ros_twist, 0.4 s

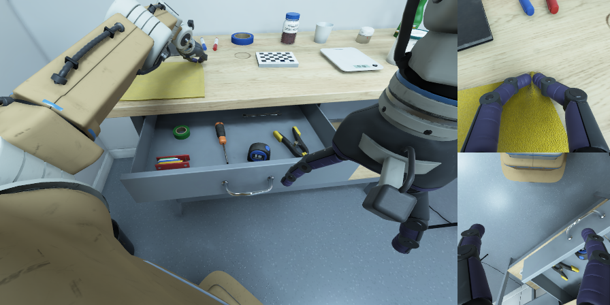R 284 12 258, 0 0 -100, 0 100 0, 126, tips 0 -74 146, 0 74 147. L 660 655 169, 66 39 -64, 51 -86 0, 0, tips 0 6 147, 0 -10 147. Camera 98 52 496, 53 42 -74, 62 -79 0

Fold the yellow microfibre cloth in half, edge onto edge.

right_twist: {linear: {x: 0.000, y: 0.000, z: 0.000}, angular: {x: 0.00, y: 0.00, z: 0.00}}
right_gripper: {position: 0.126}
right_thumb: {thumb_x: 0.000, thumb_y: 0.000, thumb_z: 0.000}
right_index: {index_x: 0.000, index_y: 0.000, index_z: 0.000}
left_twist: {linear: {x: -0.051, y: -0.055, z: 0.106}, angular: {x: 0.00, y: 0.00, z: 0.00}}
left_gripper: {position: 0.000}
left_thumb: {thumb_x: 0.000, thumb_y: 0.000, thumb_z: 0.000}
left_index: {index_x: 0.000, index_y: 0.000, index_z: 0.000}
